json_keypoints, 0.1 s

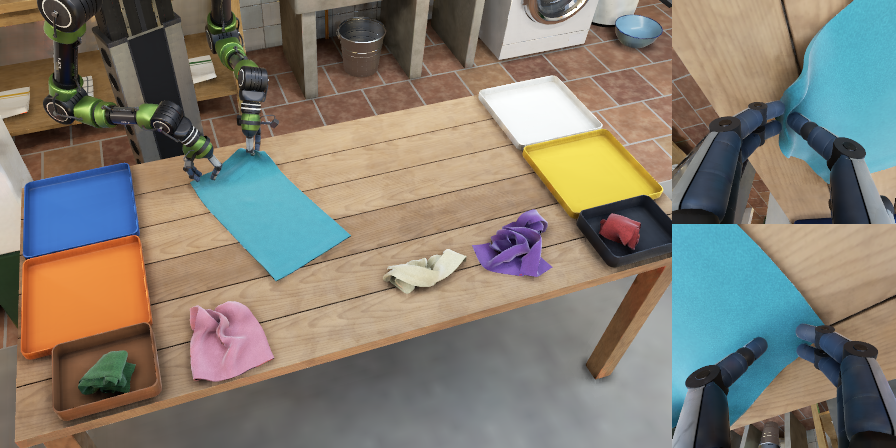R 295 -55 45, -1 2 -100, -69 -72 -1, 29, tips 0 -26 146, 12 20 147, -12 20 147. L 304 122 64, -8 0 -100, 72 -69 -5, 3, tips 0 12 146, 12 -8 147, -12 -9 147. Base. Camera 1670 -605 1393, -53 41 -74, 62 79 0
{"right": {"points": [296.1, -56.8, 165.3, 312.4, -37.0, 45.5, 278.3, -72.3, 45.1], "thumb": [0.0, -26.0, 145.7], "index": [11.5, 20.3, 146.7], "middle": [-11.5, 20.2, 146.6]}, "left": {"points": [313.2, 122.1, 183.5, 312.5, 114.0, 63.2, 295.7, 130.1, 64.5], "thumb": [0.0, 12.0, 145.6], "index": [11.5, -7.8, 147.3], "middle": [-11.5, -8.9, 147.0]}, "base": [0.0, 0.0, 0.000]}

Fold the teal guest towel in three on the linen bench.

{"right": {"points": [287.8, -57.4, 141.3, 315.3, -29.0, 22.7, 266.6, -79.4, 20.0], "thumb": [0.0, -34.5, 145.5], "index": [11.5, 32.9, 146.9], "middle": [-11.5, 32.8, 147.1]}, "left": {"points": [312.8, 122.1, 183.4, 311.0, 114.9, 63.3, 296.6, 128.8, 64.3], "thumb": [0.0, 2.5, 141.9], "index": [11.5, 0.2, 144.2], "middle": [-11.5, -1.7, 144.4]}, "base": [0.1, 0.0, 0.000]}
